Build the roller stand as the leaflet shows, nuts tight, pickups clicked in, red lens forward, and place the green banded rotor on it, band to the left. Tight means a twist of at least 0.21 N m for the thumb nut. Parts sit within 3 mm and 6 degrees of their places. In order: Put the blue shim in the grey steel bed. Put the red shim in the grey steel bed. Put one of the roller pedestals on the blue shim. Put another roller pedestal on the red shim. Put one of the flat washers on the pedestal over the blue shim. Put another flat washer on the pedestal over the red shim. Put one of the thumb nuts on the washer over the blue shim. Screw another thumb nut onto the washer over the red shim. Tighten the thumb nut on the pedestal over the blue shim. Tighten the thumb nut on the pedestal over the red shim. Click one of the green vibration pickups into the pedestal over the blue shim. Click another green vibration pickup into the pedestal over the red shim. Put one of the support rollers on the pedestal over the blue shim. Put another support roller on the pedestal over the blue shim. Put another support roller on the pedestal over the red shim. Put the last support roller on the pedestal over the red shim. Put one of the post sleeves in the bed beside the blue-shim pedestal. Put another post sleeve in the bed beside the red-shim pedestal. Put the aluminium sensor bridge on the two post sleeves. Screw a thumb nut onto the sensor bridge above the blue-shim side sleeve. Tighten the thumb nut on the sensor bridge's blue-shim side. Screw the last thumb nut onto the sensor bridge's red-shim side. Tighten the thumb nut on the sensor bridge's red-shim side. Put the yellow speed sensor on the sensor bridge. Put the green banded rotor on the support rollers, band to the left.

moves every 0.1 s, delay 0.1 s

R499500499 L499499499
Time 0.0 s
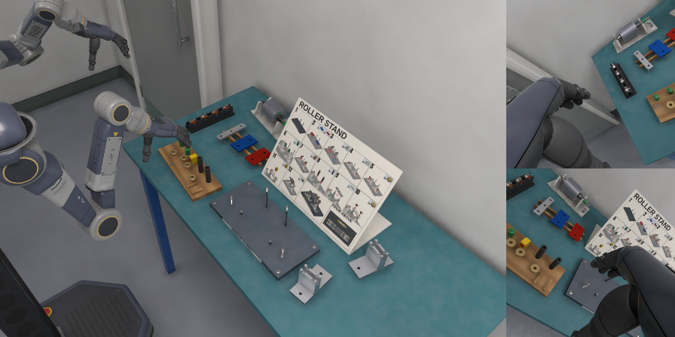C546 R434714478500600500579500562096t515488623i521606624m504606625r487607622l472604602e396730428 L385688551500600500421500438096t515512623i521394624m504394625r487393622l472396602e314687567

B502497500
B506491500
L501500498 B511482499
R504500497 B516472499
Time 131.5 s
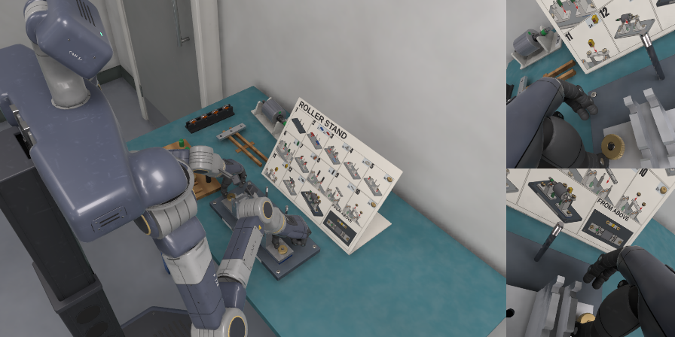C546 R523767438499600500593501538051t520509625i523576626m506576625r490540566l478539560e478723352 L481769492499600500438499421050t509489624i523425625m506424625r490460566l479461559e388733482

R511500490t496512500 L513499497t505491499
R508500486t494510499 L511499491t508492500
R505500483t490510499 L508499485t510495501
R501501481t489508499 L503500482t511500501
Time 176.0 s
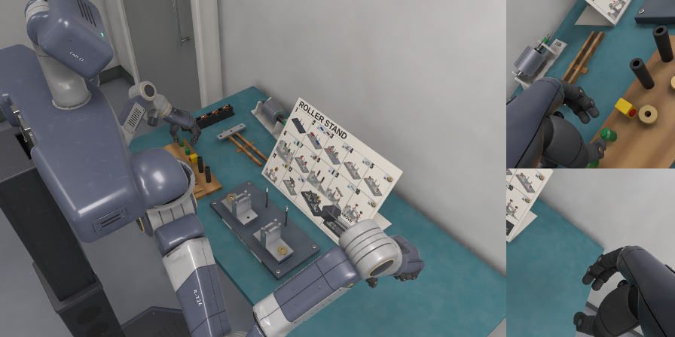C546 R558691364500600500580500561037t515521624i524573625m506573625r490541566l478539559e486689321 L437768542501600500401500487022t516469623i523432625m506432624r490460565l479461559e388734472

L499519501t499508502i500497501m500497502r500500501l500500501
L499516501t499509502m500497502
L499511500
L499505499500501500500r500500501
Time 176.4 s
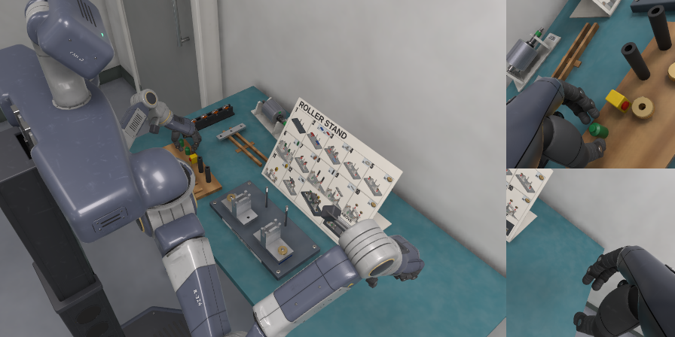C546 R558691364500600500580500561037t515521624i524573625m506573625r490541566l478539559e486689321 L437774542500600500401500487030t515475624i523430626m506430626r490460566l479461559e388735471

hold
hold
Lt500499500i500502500m500501500
Lt500495500i500506500m500506500
hold
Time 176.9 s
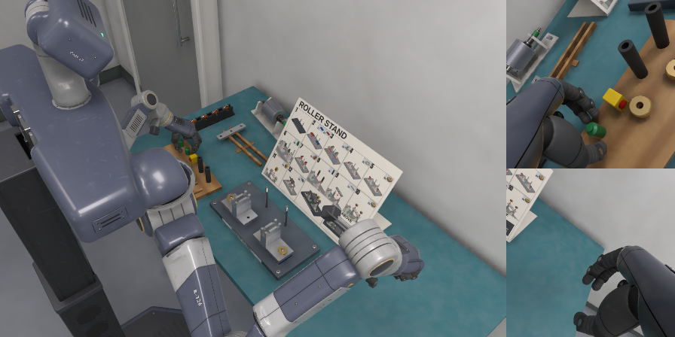C546 R558691364500600500580500561037t515521624i524573625m506573625r490541566l478539560e486689321 L437774542500600500401500488025t515474624i523433626m506434626r490460566l479461560e388735471

Lt500495500i500506500m500506500
Lt500496500i500506500m500506500
Lt500496500i500506500m500506500
Lt500496500i500506500m500506500
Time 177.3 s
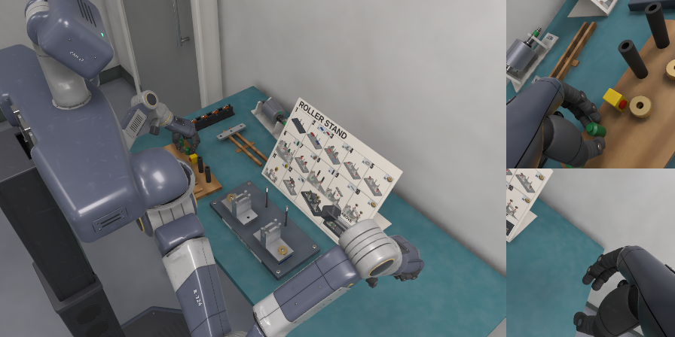C546 R558691364500600500580500561037t515521624i524573625m506573625r490541566l478539560e486689321 L437774542500600500401500488014t515469624i523440626m506440626r490460566l479461560e388735471

Lt500496500i500506500m500503500
Lt500499499i500502499m500502499
L498500500t501488496i499506497m500507496r500500498l500500499
Lt502478492i498510495m499511494r500500497l501500497
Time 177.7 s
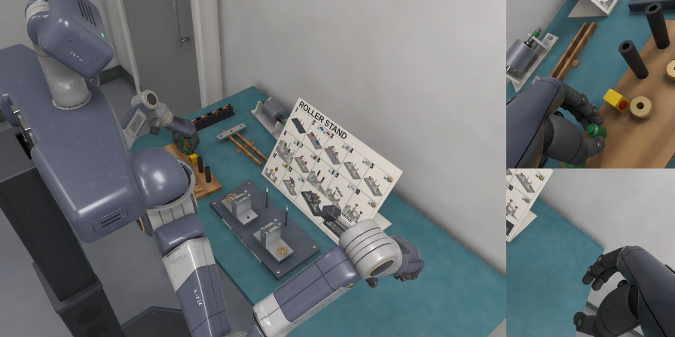C546 R558691364500600500580500561037t515521624i524573625m506573625r490541566l478539560e486689321 L437774542500600500401500488011t515469624i524443625m506442626r490460566l479461559e388735471

Lt502479493m499509496r500500497
Li498509497m499509496r500500497l501499497
Lr500500497
Lr500500497l500500498
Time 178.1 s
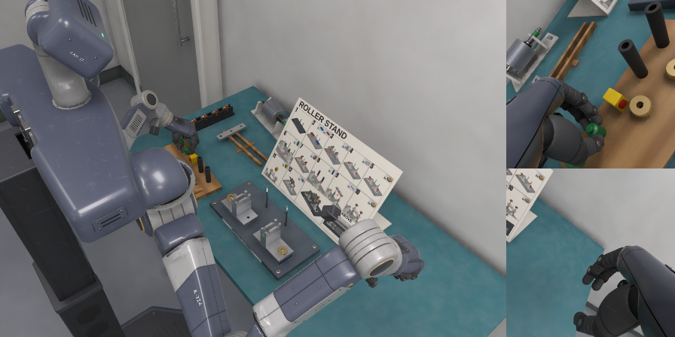C546 R558691364500600500580500561037t515521624i524573625m506573625r490541566l478539560e486689321 L437774542500600500401500488009t515467624i524443625m506442625r490460562l479460556e388735471

Li498510496r500500497l500500498
hold
L499495500r500499497l500499498
L499488500
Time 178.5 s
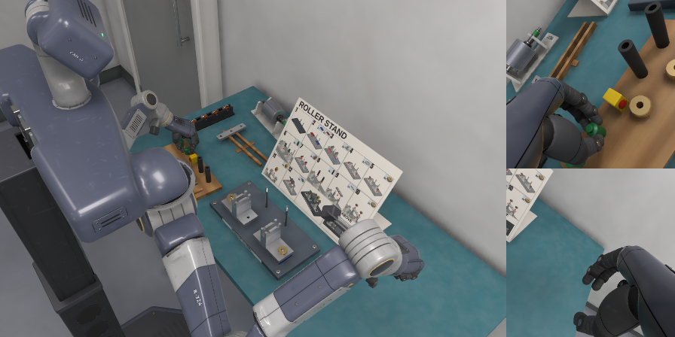C546 R558691364500600500580500561037t515521624i524573625m506573625r490541566l478539560e486689321 L437773542500600500401500488009t515467624i524443625m506442625r490460559l479460553e388735471

L499484500
L499483500r500499499l500499498
L499487500
hold
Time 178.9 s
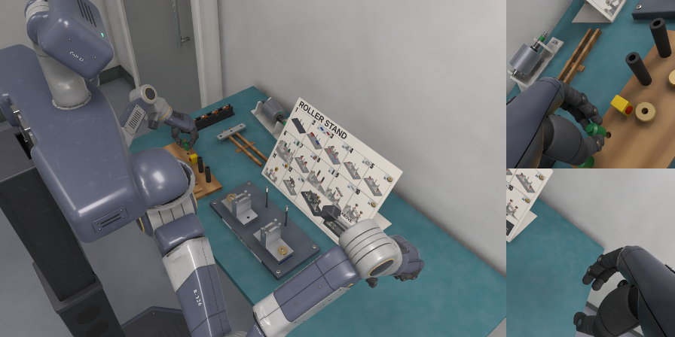C546 R558691364500600500580500561037t515521624i524573625m506573625r490541566l478539560e486689321 L437766542500600500401500488009t515467624i524443625m506442625r490458557l478458551e388734472

Lr499499499
L498499500
hold
hold
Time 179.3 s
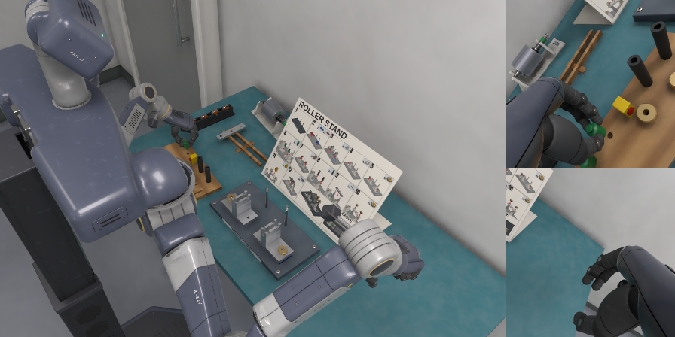C546 R558691364500600500580500561037t515521624i524573625m506573625r490541566l478539559e486689321 L437766542500600500401500488009t515467624i524443625m506442625r490458556l478458551e388734472

L499500500
L501499499
L507495496500498500500
L516489492500497500500
L527482486500495500500
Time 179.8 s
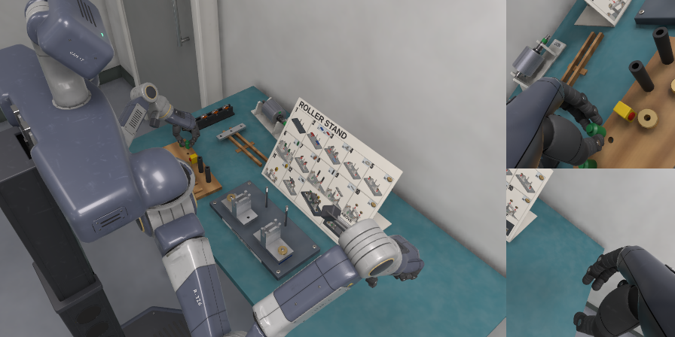C546 R558691364500600500580500561037t515521624i524573625m506573625r490541566l478539560e486689321 L442763539500600500401500484009t515467624i524443625m506442625r490458556l478458551e388734472

L536477482500494500500
L541475479500493500500e498499504
L542475476500492499500e498498508
L541478472500491499500
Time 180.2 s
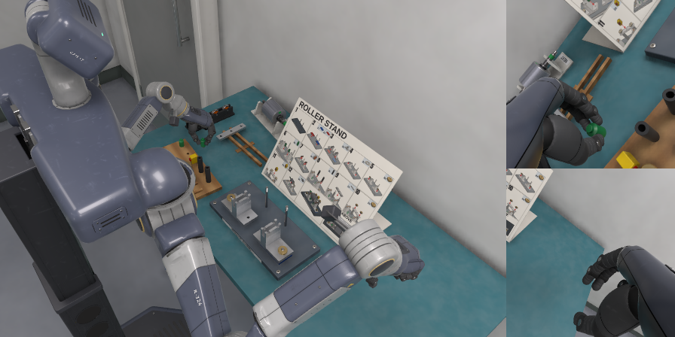C546 R558691364500600500580500561037t515521624i524573625m506573625r490541566l478539560e486689321 L460753530500600500404500473009t515467624i524443625m506442625r490458556l478458551e388734473

L539483467500491500500
L537489463500491500500t501480492i498510496m500510495r500499500
L535494459500490499500t502477491i498512495m500511494
L533497456500490499500t502475490i497513495m500513494
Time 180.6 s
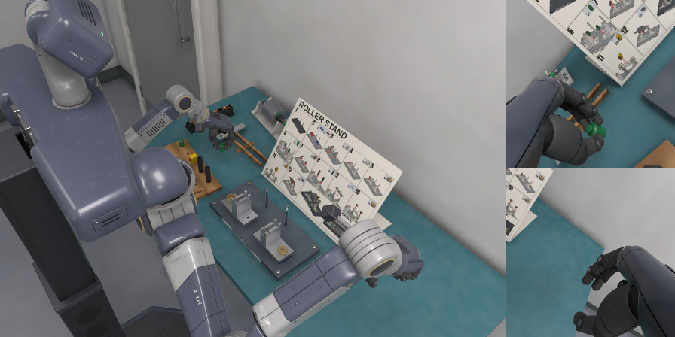C546 R558691364500600500580500561037t515521624i524573625m506573625r490541566l478539560e486689321 L476749513500600500408500460009t515466624i524443625m506442625r490457556l478458551e390734475

L532499455499490499500t503474489i497514494m499514493
L531500456499490499500
L531500456500490500500
L529500454500490500500
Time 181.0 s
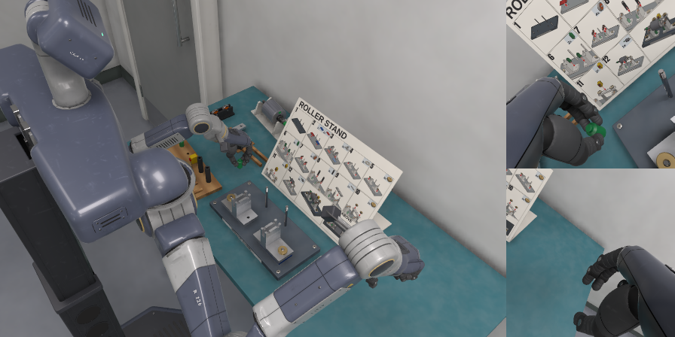C546 R558691364500600500580500561037t515521624i524573625m506573625r490541566l478539559e486689321 L491749493500600500415500447008t515466624i524443625m505442625r490457556l478458551e396733481

L527500452499490499500
L523502450499490499500e537490512
L518503449499490500500
L512504448499491500500
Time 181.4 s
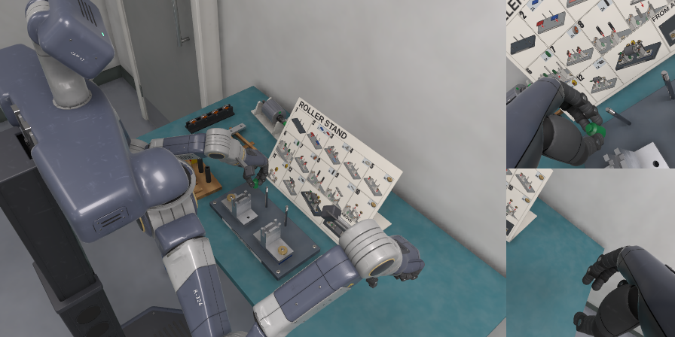C546 R558691364500600500580500561037t515521624i524573625m506573625r490541566l478539560e486689321 L499750474500600500423500436008t515466624i524443625m505442625r490457556l478458551e412729486

L509505446499491500500
L507508449499491500500
L505511456500493499500
L502516474500496499500
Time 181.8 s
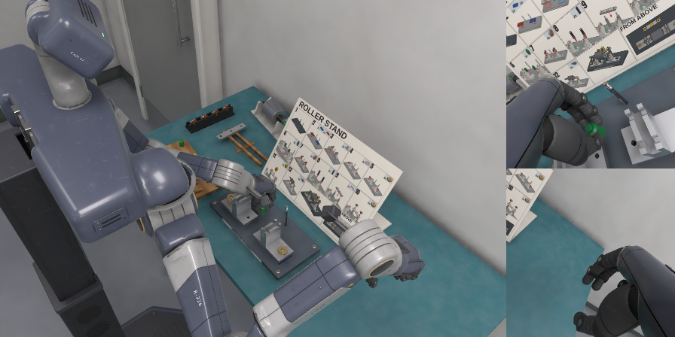C546 R558691364500600500580500561037t515521624i524573625m506573625r490541566l478539560e486689321 L503754450500600500432500427008t515466624i524443625m505442625r490457556l478458551e425725479

L500518491
L498511499499500500500
L498503501t500483494i498510496m501510495
hold
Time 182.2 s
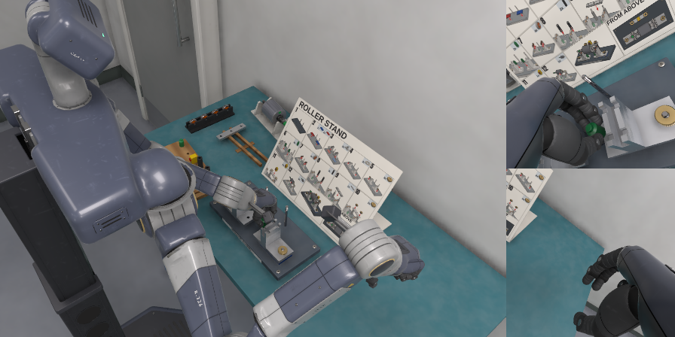C546 R558691365500600500580500561037t515521624i524573625m506573625r490541566l478539560e486689321 L503759449500600499432500426009t515466624i524443625m506442625r490457556l478458551e424725478

hold
L498503499501500500500
L498507499502500499500
L498511500
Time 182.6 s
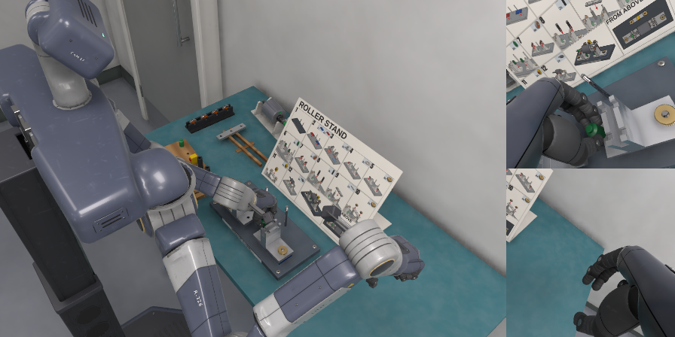C546 R558691364500600500580500561037t515521624i524573625m506573625r490541566l478539560e486689321 L503761449501600501432501427009t514467624i524443625m506442625r490457556l478458551e424726478

L498512501
L498513500
L498513500
L499512500
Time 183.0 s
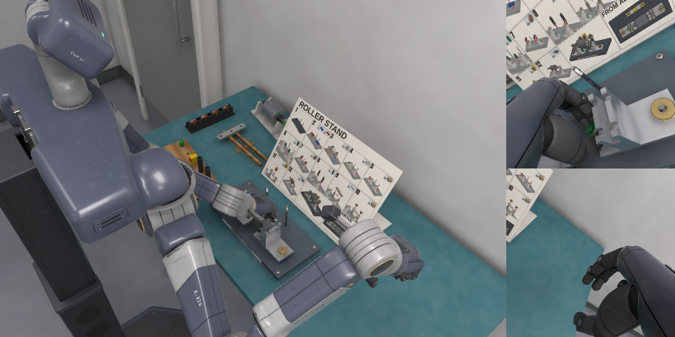C546 R558691364500600500580500561037t515521624i524573625m506573625r490541566l478539560e486689321 L503767449501600501432501427009t514467624i524443625m506442625r490457556l478458551e422726477

L499510500t502480493
L498506500
Lt503477491i498511496m499512494
Lt504475490i497512495m499513494
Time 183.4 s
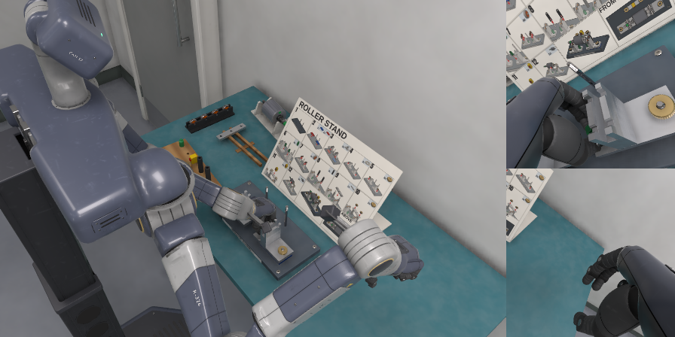C546 R558691364500600500580500561037t515521624i524573625m506573625r490541566l478539560e486689321 L503768449502600501432502427009t514467624i524444625m506442625r490457556l478458551e422727477

Lt504474489i497513495m499514493
L498504500
L498502500
L498500500
L498498500
L498496500
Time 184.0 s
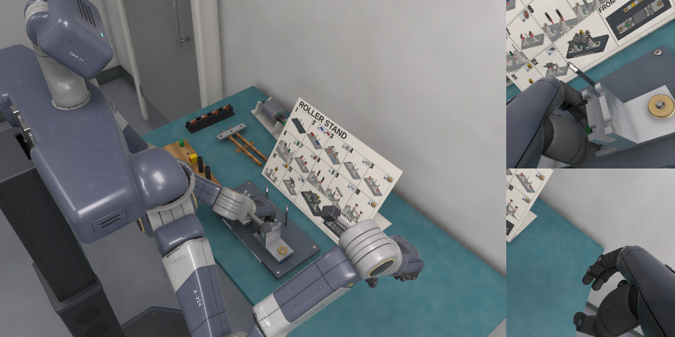C546 R558691364500600500580500561037t515521624i524573625m506573625r490541566l478539560e486689321 L503768449501600501432501427008t514466624i524444625m506442625r490457556l478458551e422727477

Lt504477491i497512495m500513494
L499496500t503481493i497510496m500511495
Lt504478492i497512495m499512494e505497503
Lt504475490i497513494m499514493
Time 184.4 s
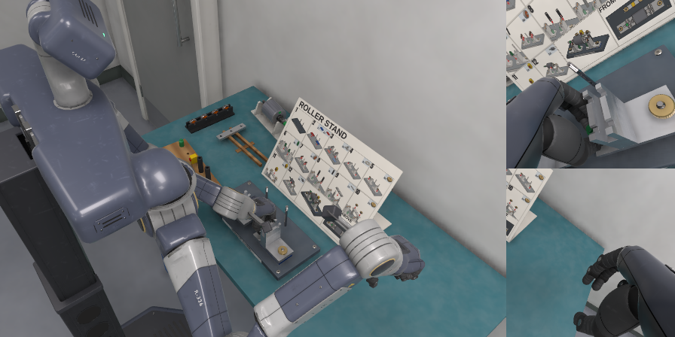C546 R558691364500600500580500561037t515521624i524573625m506573625r490541566l478539560e486689321 L503767449501600501432501427009t514466624i523443625m506442626r490457556l478458551e422726477

Lt504474489i497514494
L499497500500500500500t503480493i498511496m500511495
Lt501493498i500504499m499504498
R498499500 Lt500501500i500499500m499499500
Lt500502500i500498500m499498500
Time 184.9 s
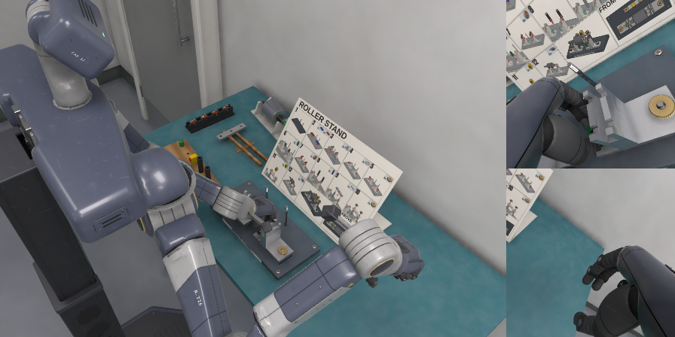C546 R558691364500600500580500561037t515521624i524573625m506573625r490541566l478539560e486689321 L503767449501600501432501427012t514468624i524442626m506440626r490457556l478458551e423726478

Lt500503500i499497500m500497500
L498499500t500503500i500496500m500496500
Lt500510500i500488500m500488499r500502503l500502504
Lt501507500m500490499r500503504l500501503
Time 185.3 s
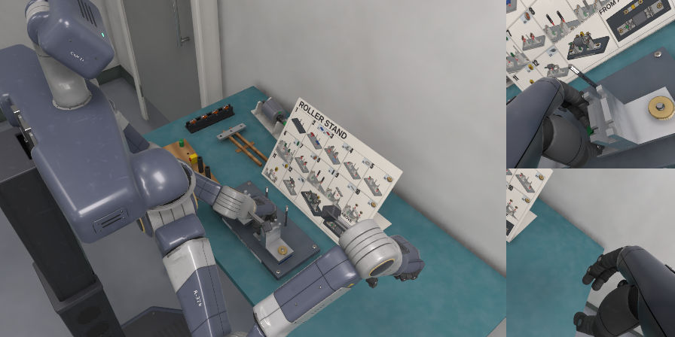C546 R558691364500600500580500561037t515521624i524573625m506573625r490541566l478539560e486689321 L503767449501600501432501427028t514475624i523433626m506431625r490458558l478460553e423726478

Lm500494500r500500505l501502506
Lm500499500r500500503l501500503
Ll500500503
Lr500500502l500500502
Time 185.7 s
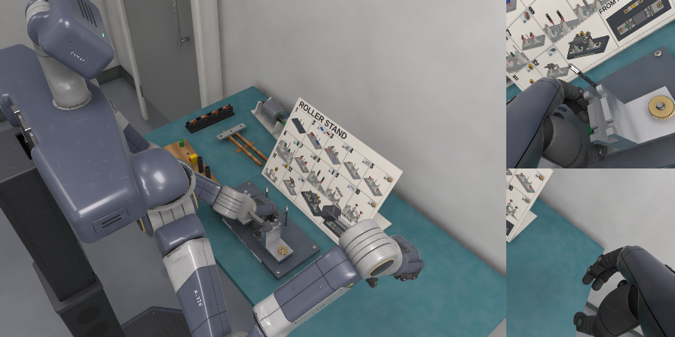C546 R558691364500600500580500561037t515521624i524573625m506573625r490541566l478539560e486689321 L503767449501600501432501427034t515478624i523429626m506429625r490459563l478460558e423726478

Lr500500502
Lr500500502
L499498500r500500502l501500501
L499490500
L498481502
L497474509500502500500r500501501l500501501
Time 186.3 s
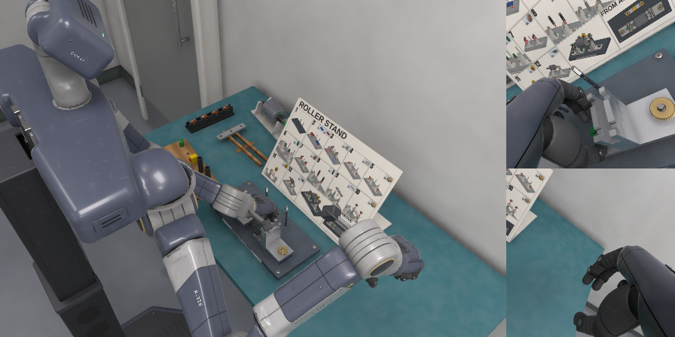C546 R558691364500600500580500561037t515521624i524573625m506573625r490541566l478539560e486689321 L503763449501600501432501427034t515478624i523429626m506429625r490459565l479460559e423726478

L495471518500506500500
L493474533500510500500
L490479546500514500500
L488481551500516500500
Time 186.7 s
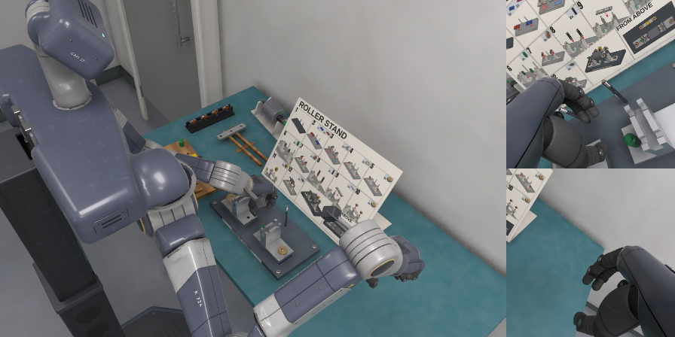C546 R558691364500600500580500561037t515521624i524573625m506573625r490541566l478539560e486689321 L500751466501600500420501439034t515478624i523429626m506429625r490460566l479461560e416728484

L487482551500516500500
L485485550500517500500e470505508
L481489549501518500500
L475492549501518500500
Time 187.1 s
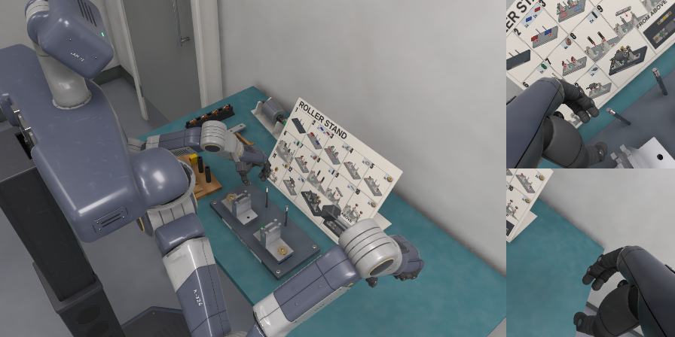C546 R558691364500600500580500561037t515521624i524573625m506573625r490541566l478539560e486689321 L494745487501600500408501462034t515477624i523429626m506429625r490460566l479461560e402731486

L471495548500518500500
L469497546500518500500
L467499545501519500500
L467500545501519501500
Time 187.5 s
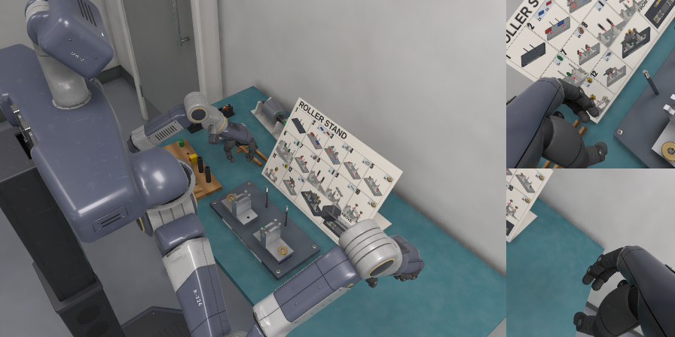C546 R558691364500600500580500561037t515521624i524573625m506573625r490541566l478539560e486689321 L481744507501600500401501488034t515477624i523429626m506429625r490460566l479461560e392732483

L467501545500519501500
L467500545500519500500
L466500545500519500500e492492526
L464503542500518501500e490490527
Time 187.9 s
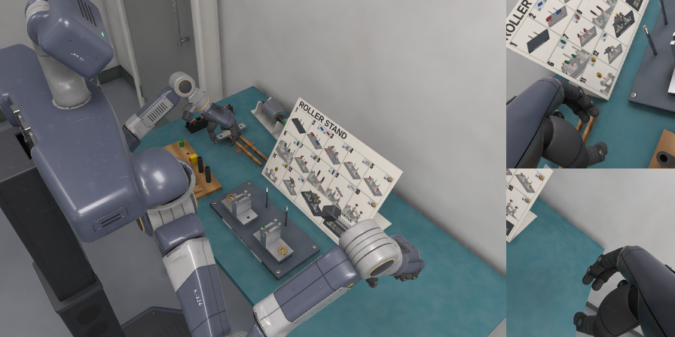C546 R558691364500600500580500561037t515521624i524573625m506573625r490541566l478539560e486689321 L469744525501600500401501513034t515477624i523429626m506429625r490460566l479461560e389730491

L462507540500518501500
L459511536500518500500
L457514532500517500500
L456517528500516500500
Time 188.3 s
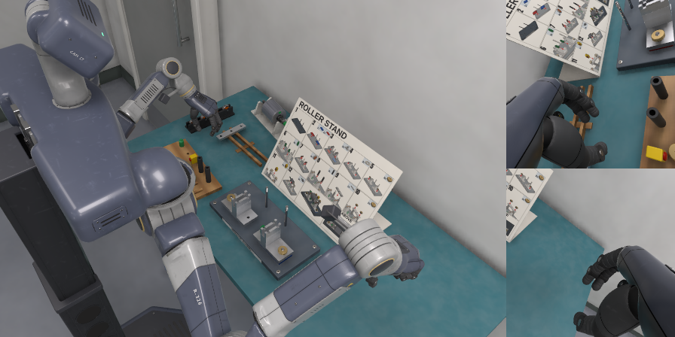C546 R558691364500600500580500561037t515521624i524573625m506573625r490541566l478539560e486689321 L449750542501600500409501541034t515477624i523429626m506429625r490460566l479461560e385726499

L456520525501516500500
L457520523501515501500
L461519521500514501500
L474519514500509500500
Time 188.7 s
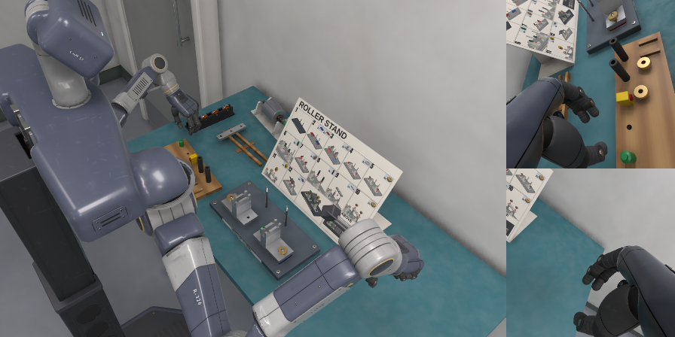C546 R558691364500600500580500561037t515521624i524573625m506573625r490541566l478539560e486689321 L432758552501600499420501559034t515477624i523429626m506429625r490460566l479461560e380723505

L487518507500504500500
L495511502
hold
L500500499
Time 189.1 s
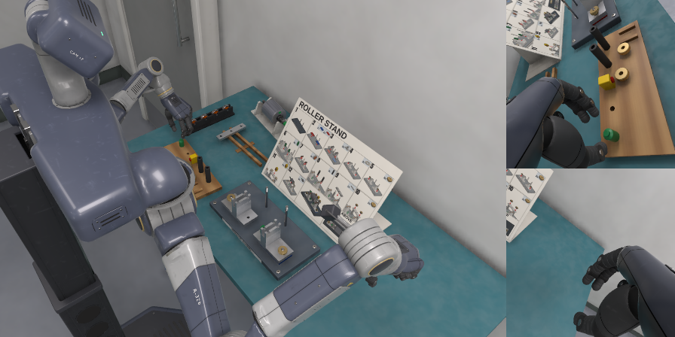C546 R558691365500600500580500561037t515521624i524573625m506573625r490541566l478539559e486689321 L430763553500600499421501561034t515477624i523429626m506429625r490460566l479461560e379722505

hold
hold
hold
L499506499501501500500
L499512499
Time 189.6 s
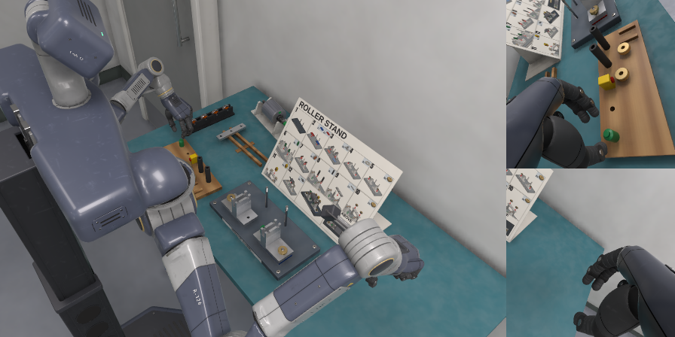C546 R558691364500600500580500561037t515521624i524573625m506573625r490541566l478539559e486689321 L430763553500600500421500561034t515477624i523429626m506429625r490460566l479461560e380723505

L499517500
L499520500
L499519499
L499515499
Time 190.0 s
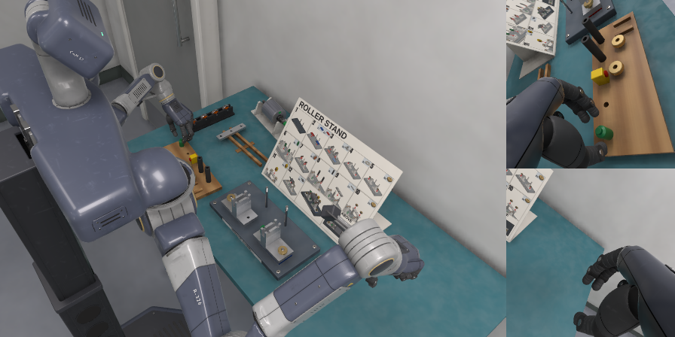C546 R558691364500600500580500561037t515521624i524573625m506573625r490541566l478539560e486689321 L430772553500600500421500562034t515477624i523429626m506429625r490460566l479461560e380723504

L499508500
hold
hold
Lt500497500i500505500m500504500
Lt500496500m500505500
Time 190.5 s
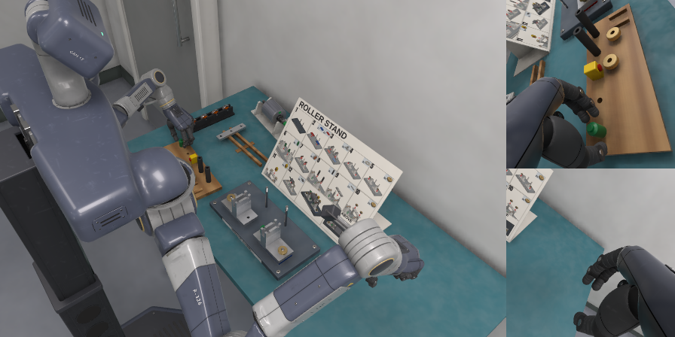C546 R558691364500600500580500561037t515521624i524573625m506573625r490541566l478539560e486689321 L430774553500600500421500562034t515477624i523429626m506429625r490460566l479461560e380724504

Li500506500m500505500
Lt500497500i500506500m500505500
Lt500497500i500506500m500505500
Lt500497500i500506500m500505500
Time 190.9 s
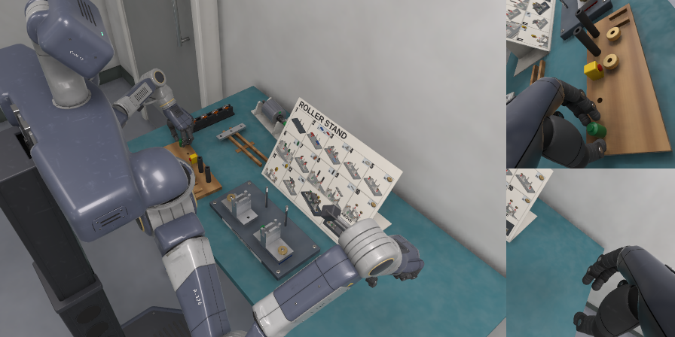C546 R558691364500600500580500561037t515521624i524573625m506573625r490541566l478539560e486689321 L430774553500600500421500562022t515473624i523437626m506435625r490460566l479461560e380724504

Lt500497500i500506500m500505500
Lt500496500i500506500m500505500
Lt500496500i500501499m500505500
Lt500501500i500500499m500505500
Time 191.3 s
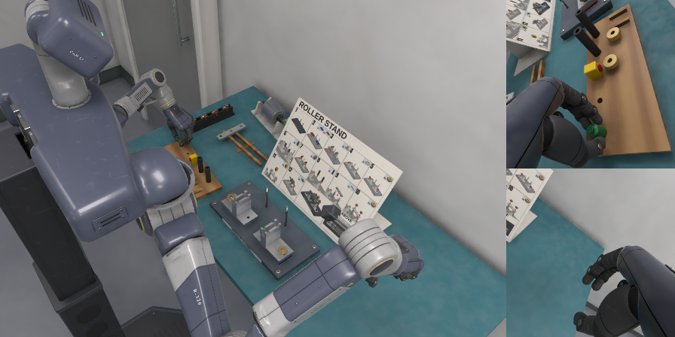C546 R558691364500600500580500561037t515521624i524573625m506573625r490541566l478539559e486689321 L430774553500600500421500562013t515470624i524442626m506441626r490460566l479461560e380724504

Lt500495499i499505499m500502499
Lt501485495i498511497m500506496r500500498l501499498
Lt502479493i498512496m500508495r500500497
Lr500500497l501500497
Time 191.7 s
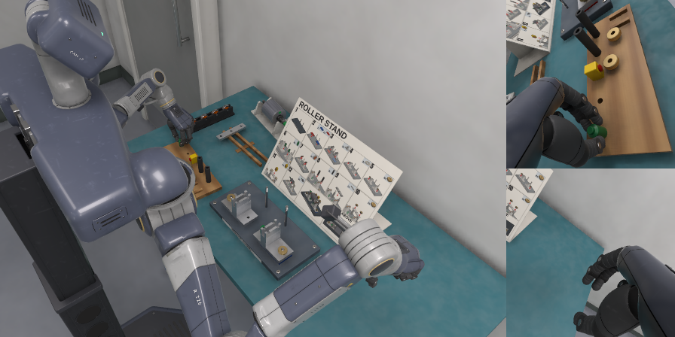C546 R558691364500600500580500561037t515521624i524573625m506573625r490541566l478539559e486689321 L430774553500600500421500562010t515468624i524444626m506443625r490460564l479461558e380724504

Li498512496m499509496r500500497l501500497
Lr500500497
L499498500r500500497l500500498
L499492500r500500497l500500498e496498503
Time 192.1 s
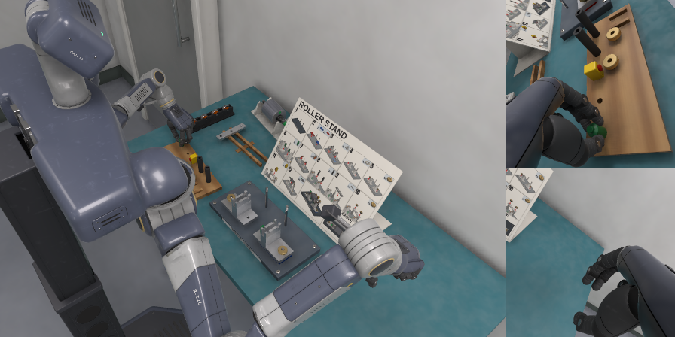C546 R558691364500600500580500561037t515521624i524573625m506573625r490541566l478539560e486689321 L430774553500600500421500562009t515468624i525445626m506443625r490460561l479461555e380724504

L499486500
L499483500r500499497l500499498
L499483499t503480493i496511495l500499498
L499489500t503477492i496513495m500510495
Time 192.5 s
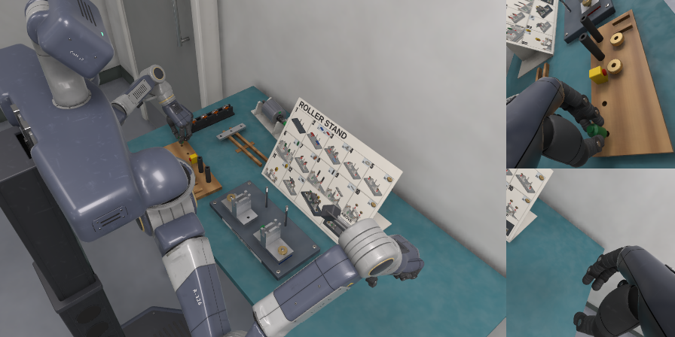C546 R558691365500600500580500561037t515521624i524573625m506573625r490541566l478539559e486689321 L430767553500600501421500562009t515468624i525445626m506443625r490459557l479460552e379723504

Lr500499499l500499499
Lt503477491i497514494
Lt503476491m499511494r499498499l500499499
L499498499
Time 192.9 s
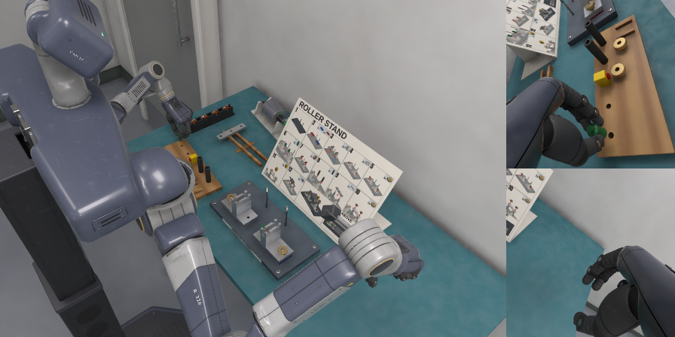C546 R558691365500600500580500561037t515521624i524573625m506573625r490541566l478539560e486689321 L430766553500600500421500562008t515468624i525445626m506443625r490458556l478459551e379723505

L500490497500501500500
L503481494500503500500
L507469489500506500500
L511461483500509500500
